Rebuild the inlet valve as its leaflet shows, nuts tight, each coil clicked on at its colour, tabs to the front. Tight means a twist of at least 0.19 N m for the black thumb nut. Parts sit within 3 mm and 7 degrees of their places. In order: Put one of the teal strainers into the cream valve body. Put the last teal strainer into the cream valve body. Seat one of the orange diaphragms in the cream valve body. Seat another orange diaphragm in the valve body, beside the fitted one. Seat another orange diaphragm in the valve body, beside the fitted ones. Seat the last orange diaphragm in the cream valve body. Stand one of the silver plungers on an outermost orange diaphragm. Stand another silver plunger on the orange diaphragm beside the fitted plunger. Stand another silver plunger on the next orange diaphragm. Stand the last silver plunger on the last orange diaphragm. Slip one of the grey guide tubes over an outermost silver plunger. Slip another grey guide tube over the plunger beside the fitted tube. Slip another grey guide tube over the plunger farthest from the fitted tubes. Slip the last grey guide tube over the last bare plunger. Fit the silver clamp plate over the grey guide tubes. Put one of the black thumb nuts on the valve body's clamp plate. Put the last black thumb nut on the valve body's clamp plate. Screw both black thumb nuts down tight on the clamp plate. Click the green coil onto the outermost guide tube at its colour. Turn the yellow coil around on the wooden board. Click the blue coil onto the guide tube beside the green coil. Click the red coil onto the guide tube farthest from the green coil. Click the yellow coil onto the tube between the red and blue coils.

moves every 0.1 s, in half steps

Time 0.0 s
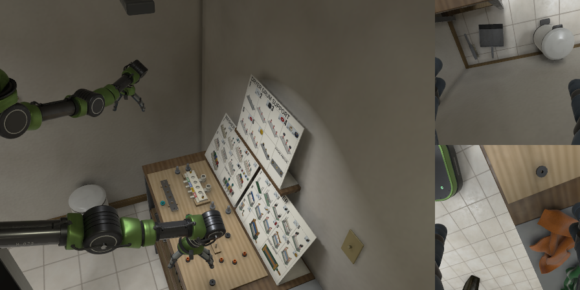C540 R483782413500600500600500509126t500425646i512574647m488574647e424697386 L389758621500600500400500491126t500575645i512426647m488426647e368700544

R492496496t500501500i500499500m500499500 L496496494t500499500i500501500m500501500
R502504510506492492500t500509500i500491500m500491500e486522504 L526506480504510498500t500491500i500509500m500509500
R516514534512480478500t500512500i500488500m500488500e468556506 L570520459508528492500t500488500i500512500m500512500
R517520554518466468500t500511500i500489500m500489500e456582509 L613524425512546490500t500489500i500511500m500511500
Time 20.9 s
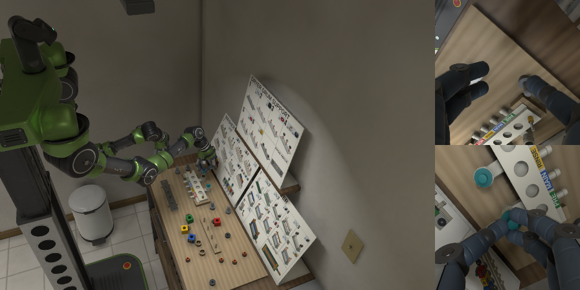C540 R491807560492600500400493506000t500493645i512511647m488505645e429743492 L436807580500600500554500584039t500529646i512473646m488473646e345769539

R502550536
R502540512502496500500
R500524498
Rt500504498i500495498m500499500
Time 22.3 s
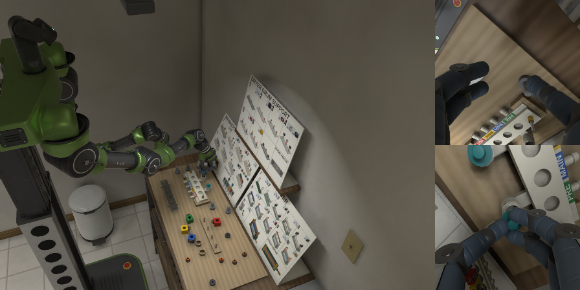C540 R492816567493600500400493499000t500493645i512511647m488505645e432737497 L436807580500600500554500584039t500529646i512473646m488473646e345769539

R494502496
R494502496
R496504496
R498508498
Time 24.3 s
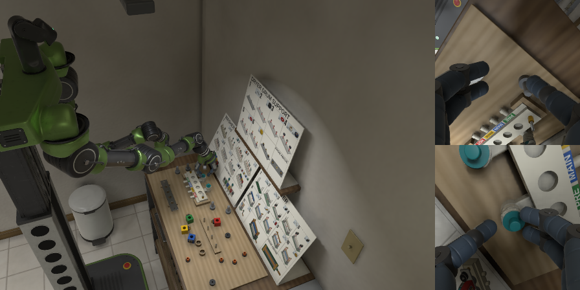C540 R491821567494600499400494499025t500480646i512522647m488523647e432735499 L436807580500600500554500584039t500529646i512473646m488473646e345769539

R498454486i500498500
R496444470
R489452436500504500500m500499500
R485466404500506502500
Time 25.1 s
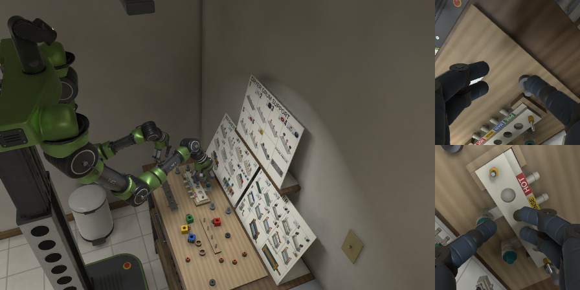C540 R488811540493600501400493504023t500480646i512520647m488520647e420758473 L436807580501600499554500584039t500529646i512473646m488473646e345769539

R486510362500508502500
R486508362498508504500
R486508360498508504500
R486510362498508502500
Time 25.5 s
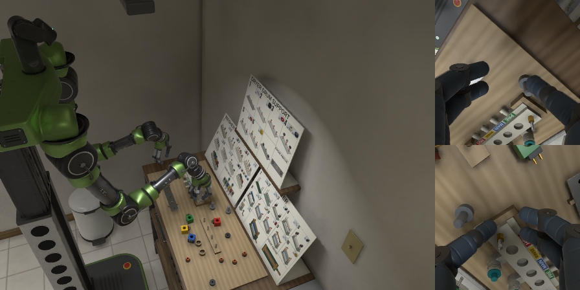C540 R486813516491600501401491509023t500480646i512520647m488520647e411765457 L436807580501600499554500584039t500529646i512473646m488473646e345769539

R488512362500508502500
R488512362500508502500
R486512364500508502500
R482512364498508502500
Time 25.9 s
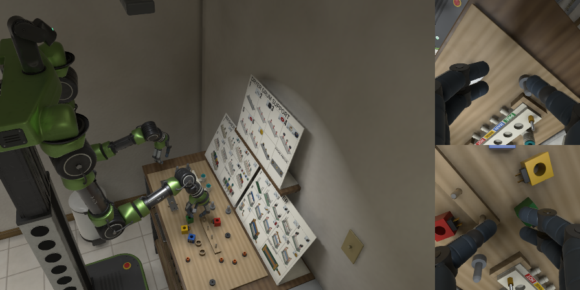C540 R484815492490600502401490514023t500480646i512520647m488520647e401769444 L436807580500600500554500584039t500529646i512473646m488473646e345769539

R480510364498508502500
R480508364498508502500
R482508364500508502500
R484510366500506502500
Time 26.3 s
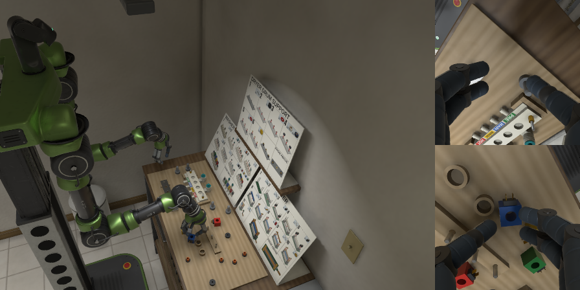C540 R481817468489599502402489519023t500480646i512520647m488520647e390769437 L436807580500600500554500584039t500529646i512473646m488473646e345769539

R487520378500506502500
R489530396498506502500
R493534430
R494532462498502500500
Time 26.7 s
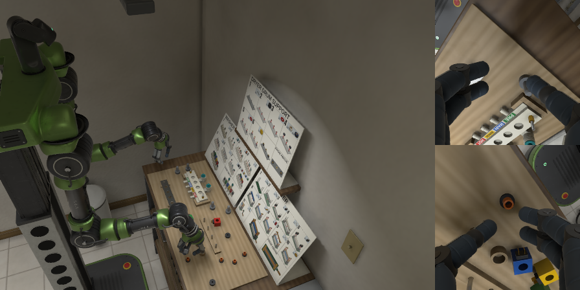C540 R479821448488599503403487522023t500480646i512520647m488520647e384769437 L436807580500600500554500584039t500529646i512473646m488473646e346769539

R496522488
hold
R498502500
hold
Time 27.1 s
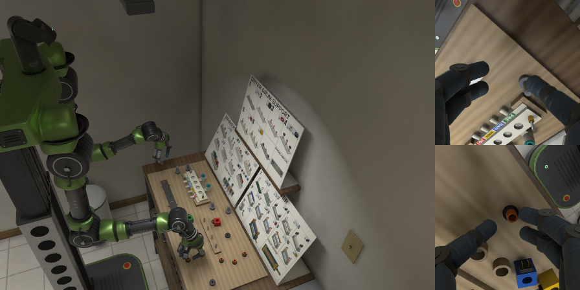C540 R479824447488599503403487522023t500480646i512520647m488520647e383769437 L436807580500600500554500584039t500529646i512473646m488473646e346769539

hold
hold
hold
R498500502
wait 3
R498504500
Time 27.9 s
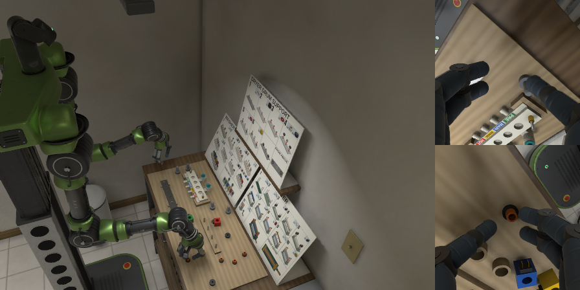C540 R479825447488599503403488522023t500480646i512520647m488520647e383769437 L436807580500600500554500584039t500529646i512473646m488473646e346769539

R498510500t500505500i500495500m500495500
R498518500500500498500i500494500m500494500
R496524500t500506500i500494500m500494500
R496524500t500505500i500494500m500494500
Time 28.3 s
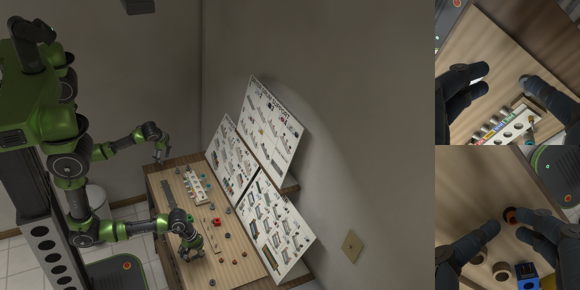C540 R479827447488599503403488522015t500484646i512516647m488516647e383769437 L436807580500600500554500584039t500529646i512473646m488473646e346769539

R498518500t500505500i500494500m500494500
Rt500506500i500494500m500494500
Rt500506500i500493500m500494500
Rt500502499i500497499m500497499
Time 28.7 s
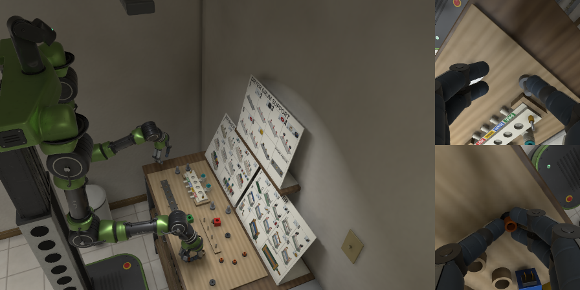C540 R479830447489599503403488522004t500490647i512511649m488510648e383769437 L436807580500600500554500584039t500529646i512473646m488473646e346769539

Rt500504497i500495497m500496497
Rm500496497
R498498500t500504498
R498488500
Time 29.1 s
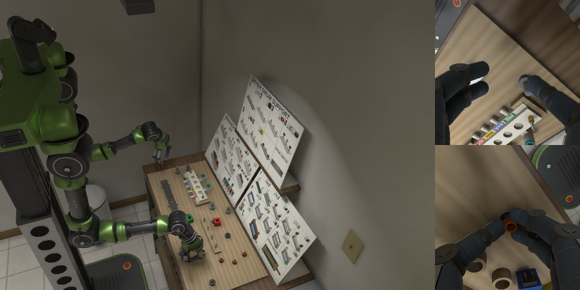C540 R479830447488599503403488522004t500490645i512511647m488510647e383769437 L436807580500600500554500584039t500529646i512473646m488473646e346769539

R498474506
R500454526
R503440552
R507442582t500502499m500499500
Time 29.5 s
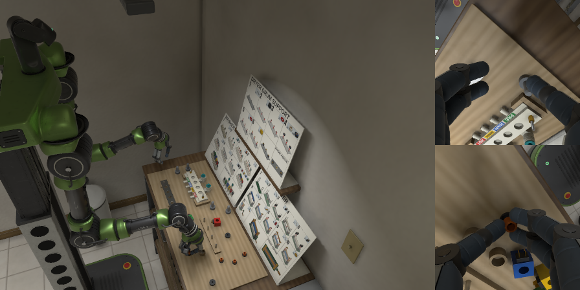C540 R479822453489599502403489522003t500490645i512511647m488509646e384769436 L436807580500600500554500584039t500529646i512473646m488473646e346769539

R509454602
R511466616
R515474622t500503499
R515480626
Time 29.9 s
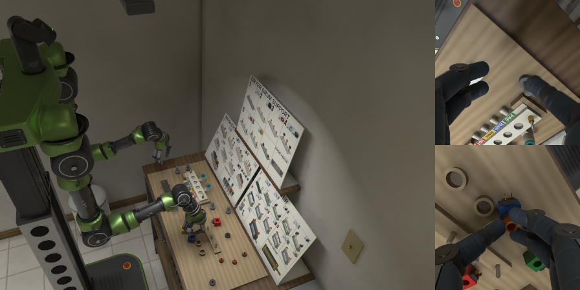C540 R481816474489599502403489522002t500490645i512510647m488509647e392769438 L436807580500600500554500584039t500529646i512473646m488473646e346769539

R513484626
R509486624
R509484624
R509486624
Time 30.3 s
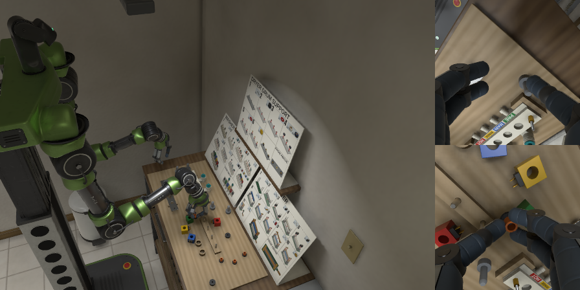C540 R483814496489599502403489522002t500490645i512510647m488509647e403768446 L436807580500600500554500584039t500529646i512473646m488473646e345769539

R511486624
R513486624
R515484626i500497499m500498499
R515486626
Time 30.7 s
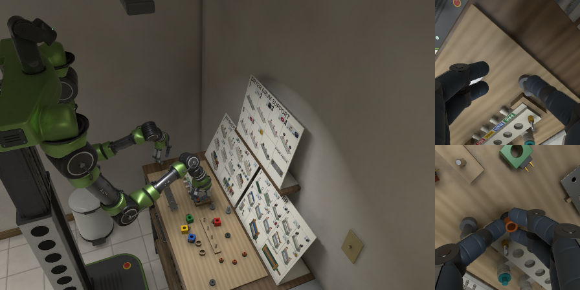C540 R486811518488599502403488522002t500490645i512510647m488509646e413764459 L436807580500600500554500584039t500529646i512473646m488473646e345769539

R515490624
R511502610502498500500
R509514590
R503536558
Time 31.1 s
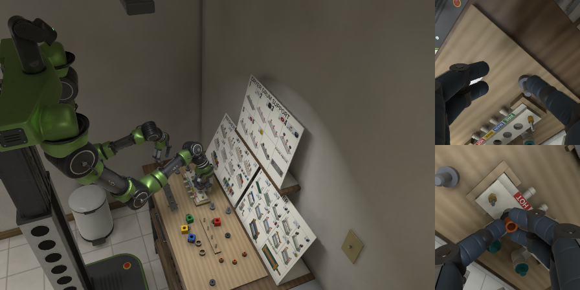C540 R488813537488599502403488522002t500490645i512510647m488509646e421758473 L436807580500600500554500584039t500529646i512473646m488473646e345769539

R500550530502500500500
R498552508
R500542500
R500524498
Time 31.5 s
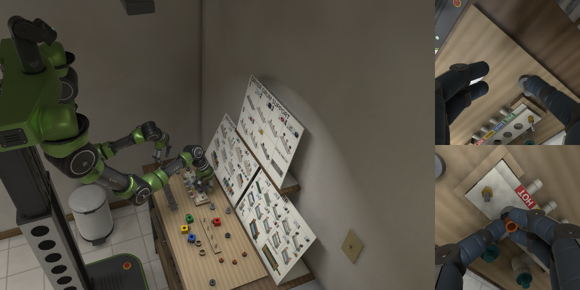C540 R488821540488599503403488522002t500490645i512510647m488509646e423756476 L436807580500600500554500584039t500529646i512473646m488473646e345769539

hold
hold
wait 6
R498500496
R496500496498500502500
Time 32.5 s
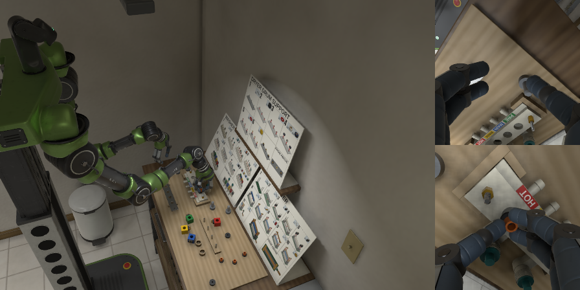C540 R488822540488599503403488522002t500490645i512510647m488509646e423756476 L436807580500600500554500584039t500529646i512473646m488473646e345769539

hold
R496500498498500502500
R496500498
R496502500
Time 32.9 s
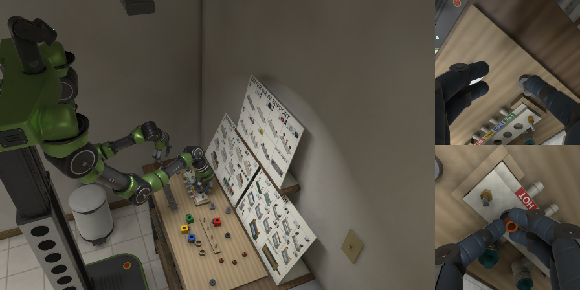C540 R488822540487599502403487522002t500490645i512510647m488509646e423755476 L436807580500600500554500584039t500529646i512473646m488473646e345769539

R496504498
R498506498
R498508498
R500508498
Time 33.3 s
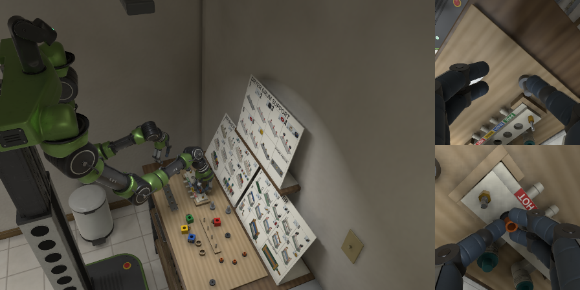C540 R487824540487599501403487522002t500490645i512510647m488509646e423755476 L436807580500600500554500584039t500529646i512473646m488473646e345769539

hold
hold
hold
R498504500
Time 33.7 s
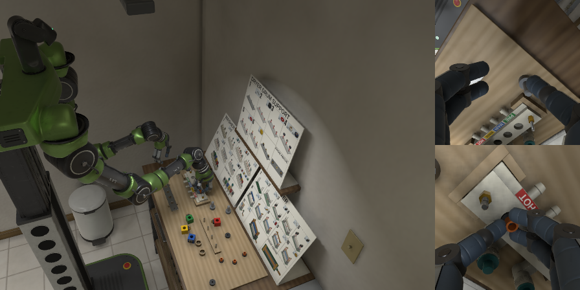C540 R487824540487599502403487522002t500491644i512510647m488509646e423755476 L435807580501600500554500584039t500529646i512473646m488473646e345769539

R500506500500500502500
hold
Ri500497499
Rt500501500i500499500m500499500
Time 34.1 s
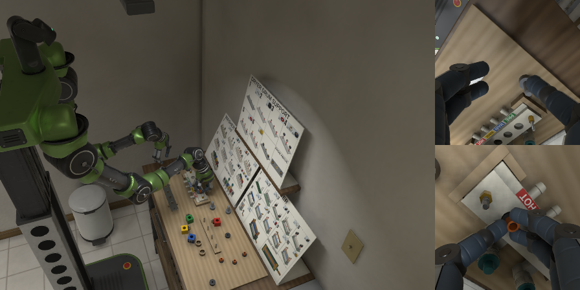C540 R488824540486599501403486522001t500492644i512511647m488509646e424755477 L435807580501600500554500584039t500529646i512473646m488473646e345769539

Rt500499500i500501500m500501500
Rt500497501i500502500m500502500
Rt500495501i500502500m500504500
Rt500493501i500503499m500505500
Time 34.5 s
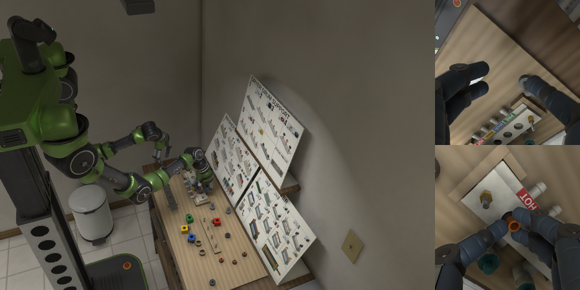C540 R488824540486599501403486522004t500492643i512514648m488511646e424755477 L436807580501600500554500584039t500529646i512473646m488473646e345769539

Rt500487502i500507499m500510500
Rt500484502i500507499m500509500
Rt500483503i500504500m500505500
Rt500485503i500501500
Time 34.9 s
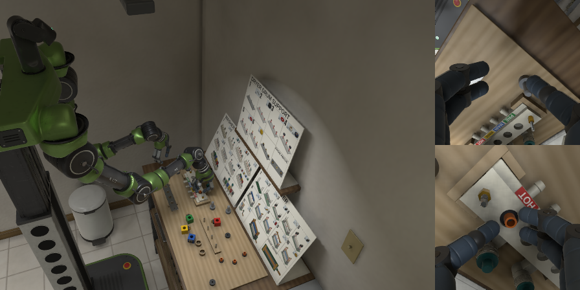C540 R488824540486599502403486522021t500482643i512520647m488520646e424755477 L435807580501600500554500584039t500529646i512473646m488473646e345769539

R498504496t500487503
R498494496t500488503
R498478496t500489503
R500454496t500492503
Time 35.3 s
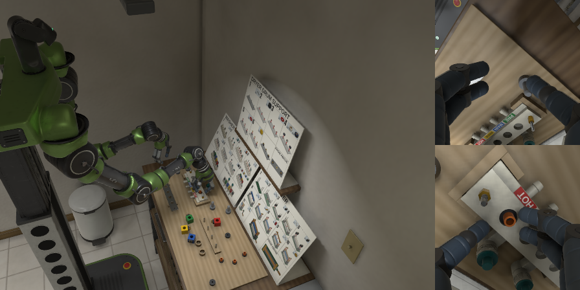C540 R488822540486599501403486522032t500471646i512520647m488520646e424755477 L436807580500600500554500584039t500529646i512473646m488473646e345769539

R500432496t500504500
R504432480t500509499
R511448456
R521472424t500505499
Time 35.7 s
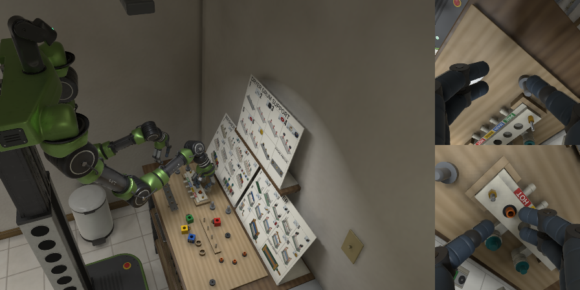C540 R489812536486599502403486522025t500478646i512520647m488520646e423756474 L435807580501600500554500584039t500529646i512473646m488473646e345769539

R527490398500502500500
R533502378
R538508368
R536512366
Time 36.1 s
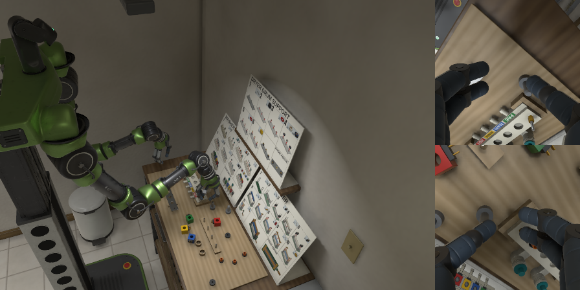C540 R495812515486599502404486523024t500479645i512520647m488520646e421761463 L436807580500600500554500584039t500529646i512473646m488473646e345769539

R534514368500500498500
R532514368500502498500
R532512368
R534510368
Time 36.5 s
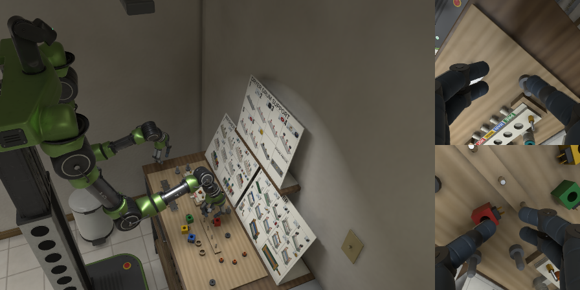C540 R501814495487599503404487523024t500479645i512520647m488520646e417764453 L436807580501600500554500584039t500529646i512473646m488473646e345769539

R534510368500502498500
R536508370
R536508370
R537508372
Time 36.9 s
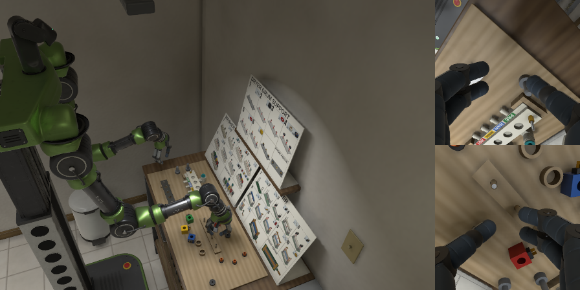C540 R508816469487599503404487524024t500479645i512520647m488520646e416766446 L436807580500600500554500584039t500529646i512473646m488473646e345769539

R537512374
R533520384500502498500
R527530400
R517536432
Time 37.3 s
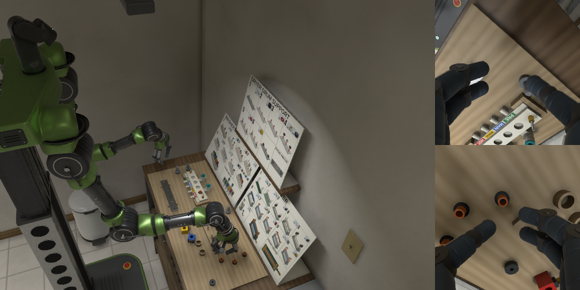C540 R514820449488599504404487525024t500479645i512520647m488520646e418765442 L436807580500600500554500584039t500529646i512473646m488473646e345769539

R506534464
R500522488
R498510498
hold
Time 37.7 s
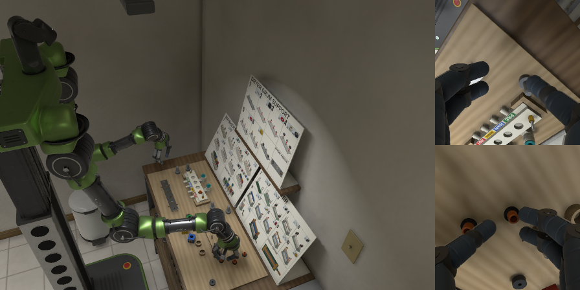C540 R515824446488599503404487525024t500479645i512520647m488520646e419765441 L436807580500600500554500584039t500529646i512473646m488473646e345769539

hold
hold
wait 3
R496498502
hold
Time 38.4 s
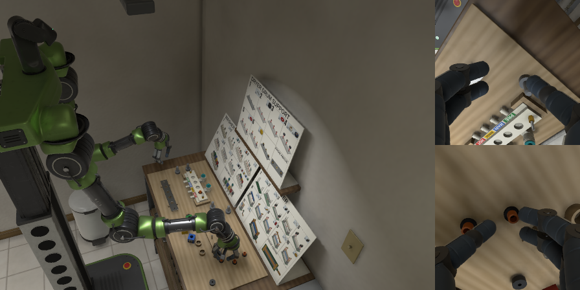C540 R515824447488599503404488525024t500479645i512520647m488520646e419765441 L436807580500600500554500584039t500529646i512473646m488473646e345769539

hold
hold
R498504502
R498510504t500504500i500496500m500496500
R498520504t500505500i500495500
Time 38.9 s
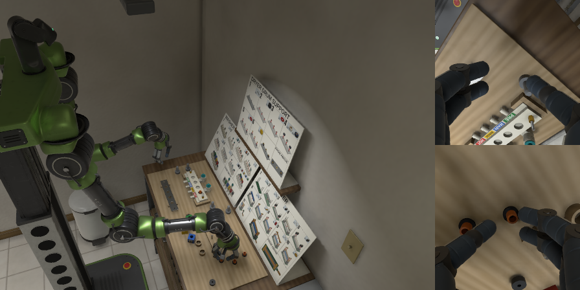C540 R515825447488599503404488525022t500480645i512519647m488519646e419765441 L436807580500600500554500584039t500529646i512473646m488473646e345769539

R496526504t500505500i500495500m500496500
R496524504t500505500i500495500m500496500
R498518502t500505500i500495500m500496500
Rt500505500i500495500m500496500
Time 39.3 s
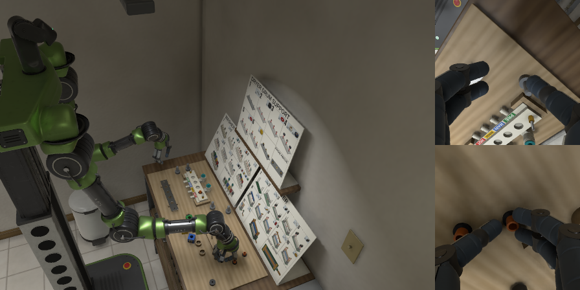C540 R515829448488599503404487525010t500487645i512513647m488514646e419765441 L436807580500600500554500584039t500529646i512473646m488473646e345769539

Rt500505500i500495500m500496500
Rt500505500i500497500m500496500
Rt500503500i500499499m500495500
Rt500503498i500496498m500498499
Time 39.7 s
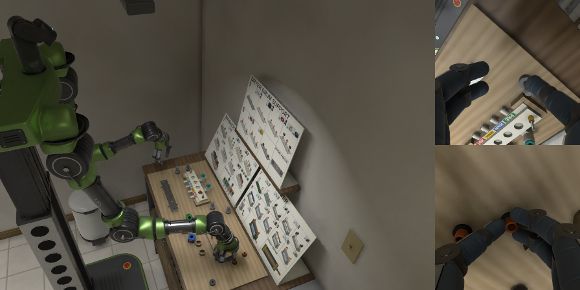C540 R515830447488599503404488525005t500490646i512512648m488512647e419765441 L436807580500600500554500584039t500529646i512473646m488473646e345769539

R498498500
R498486500
R498470500
R496448504 L498498500
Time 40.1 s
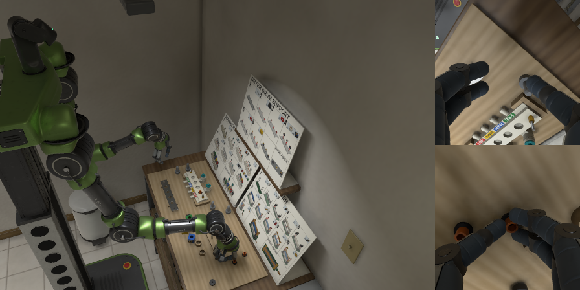C540 R515828448488599503404488525003t500491645i512510647m488511646e419765441 L436807580500600500554500584039t500529646i512473646m488473646e345769539

R494432512
R486430542
R477440576
R467458606
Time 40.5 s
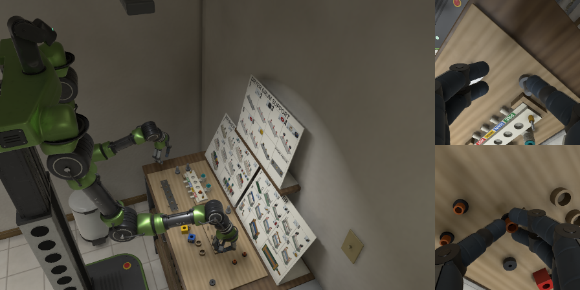C540 R514818452488599503404488525003t500491645i512510647m488511646e417766442 L436807580500600500554500584039t500529646i512473646m488473646e345769539

R465472622500498500500
R460484630t500503499m500498499
R456490632
R456494630
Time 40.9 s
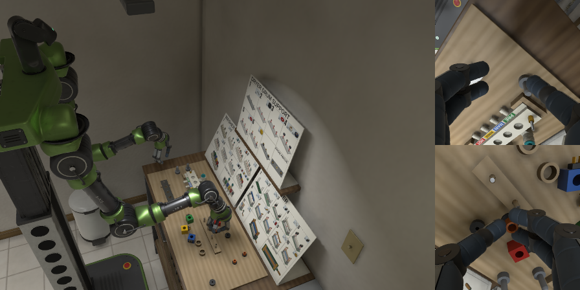C540 R506813476489599503404488524003t500491645i512510647m488511646e416766447 L436807580500600500554500584039t500529646i512473646m488473646e345769539

R458494630i500497499
R460494630500498502500
R460494632
R462490632
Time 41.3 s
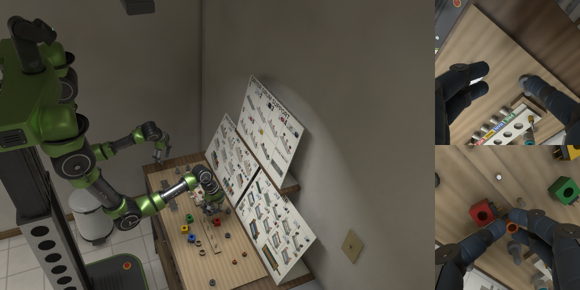C540 R500812496488599502404488524003t500491645i512510646m488511646e417764455 L436807580500600500554500584039t500529646i512473646m488473646e345769539

R460488632
R460490632502498500500
R458492630
R456494630
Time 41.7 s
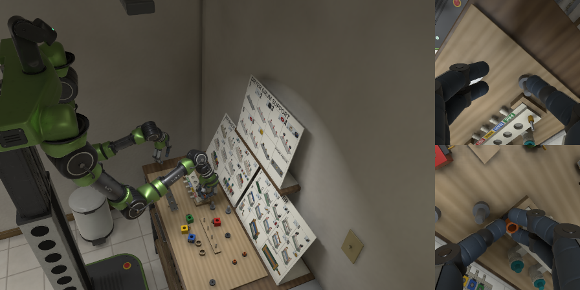C540 R492811523488599502403488523002t500491645i512510646m488511646e420761465 L436807580500600500554500584039t500529646i512473646m488473646e345769539

R459492628
R463500618
R471512602
R481536568
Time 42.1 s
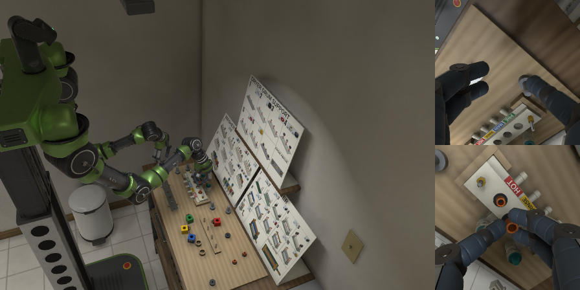C540 R486811544488599502403488522002t500491645i512509646m488511646e423754478 L436807580500600500554500584039t500529646i512473646m488473646e345769539

R488552536
R494556510
R498546500
R500526498i500498500
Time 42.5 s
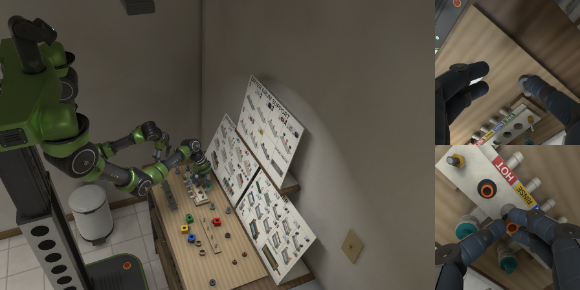C540 R484820549488599502403487522002t500491645i512509646m488511646e424752482 L436807580500600500554500584039t500529646i512473646m488473646e345769539

hold
Rt500502499
R498500498i500498499
hold
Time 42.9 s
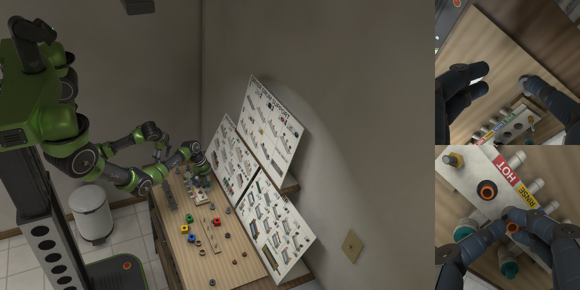C540 R485822549488599503403488522002t500491645i512509647m488511646e424752482 L436807580500600500554500584039t500529646i512473646m488473646e345769539

hold
R498498496498498500500
R496498496
R496500496496500498500
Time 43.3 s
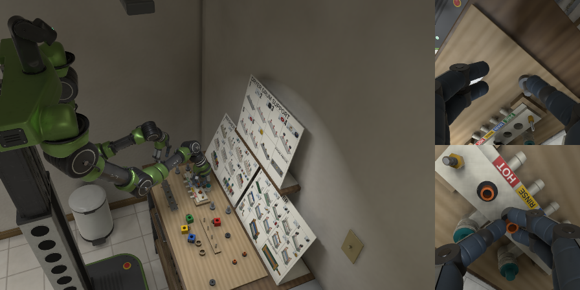C540 R484822549488599502403488522002t500491645i512509646m488511646e424752482 L436807580500600500554500584039t500529646i512473646m488473646e345769539

R494500496
R496500496498500500500
R496500496
R498504496
